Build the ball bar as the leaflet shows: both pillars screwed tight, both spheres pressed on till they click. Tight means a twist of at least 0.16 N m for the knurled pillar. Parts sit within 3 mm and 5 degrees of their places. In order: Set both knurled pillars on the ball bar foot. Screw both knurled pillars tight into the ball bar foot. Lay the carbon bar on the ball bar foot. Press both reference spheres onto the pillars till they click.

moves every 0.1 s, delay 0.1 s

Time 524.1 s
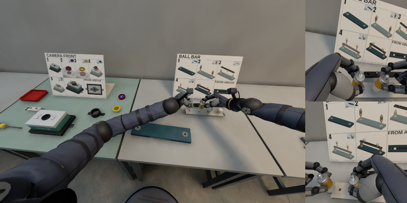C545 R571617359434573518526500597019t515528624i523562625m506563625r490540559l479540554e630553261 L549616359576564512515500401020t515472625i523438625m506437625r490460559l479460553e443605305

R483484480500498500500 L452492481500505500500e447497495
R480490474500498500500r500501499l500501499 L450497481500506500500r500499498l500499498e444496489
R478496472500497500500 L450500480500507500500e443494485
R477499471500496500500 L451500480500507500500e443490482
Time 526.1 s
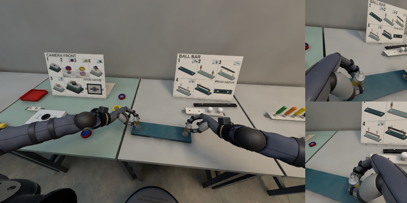C545 R542615319433573509513500599019t515528624i523562625m506563625r490542556l478542551e635561246 L475617328576565490487500401020t516472625i523438625m506437625r490457556l478458551e368573267

R499506503500500495500 L501506503502500503500
R500506501 L501505501
R500505500 L500505499
R500504499 L500504499
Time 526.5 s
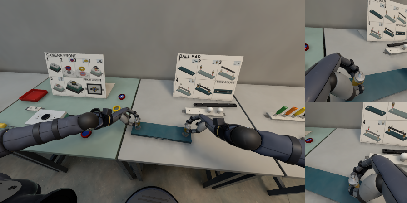C545 R541618320437577509513499599019t515528624i523562625m506563625r490542556l478542551e634561249 L476620329573568492487502401020t516472625i523438625m506437625r490457556l478458551e369575268

R500503499 L500503500t501478493i499511497
R500503500 L500503500
hold
L500500500
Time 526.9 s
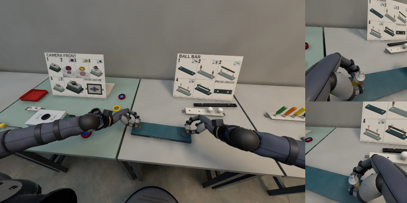C545 R541619320437577509513499599019t515528624i523562625m506563625r490542556l478542551e634562249 L476622329573568492487502401020t515472625i524438626m506437625r490457556l478458551e369576268

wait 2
R500501500 L500501500
R500502500 L500503500
R500503500 L500503500
hold
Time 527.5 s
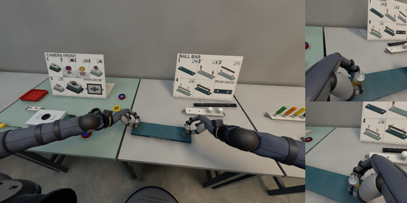C545 R542620320437577509513499599019t515528624i523562625m506563625r490542556l478542551e634562249 L476622329573568492487502401020t515472624i524438626m506437625r490457556l478458551e369576268

hold
hold
Re500507497
Re500513494
Re499517493
